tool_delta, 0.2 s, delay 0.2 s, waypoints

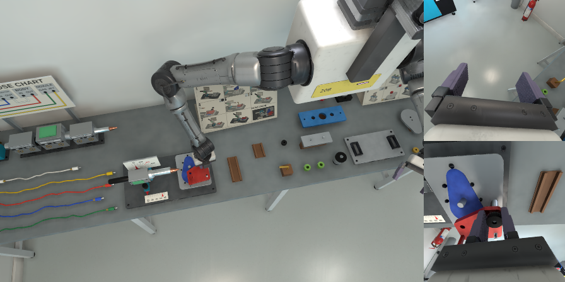R -47 1287 488, 0 100 0, 95 0 32, 27. L 741 1090 327, -44 56 -70, -82 6 57, 94. Base. Camera 1411, -1 91 42, 100 1 0

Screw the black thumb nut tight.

R499499500500500558473 L500500501 B500500500
